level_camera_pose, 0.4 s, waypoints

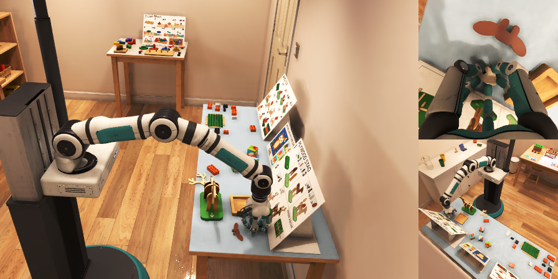R 238 1032 1025, 0 100 0, 27 0 96, 35, tips 0 -24 147, 22 -7 147, 15 20 147, -16 21 147, -24 -7 147. Base. Camera 1048, 3 52 85, 100 -5 0
R559758506500600500527500596035t500500500i500500500m500500500r500500500l500500500 B500500500

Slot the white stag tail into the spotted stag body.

R559758506500600500527500596012t500512494i485504492m492488492r509488493l514504492
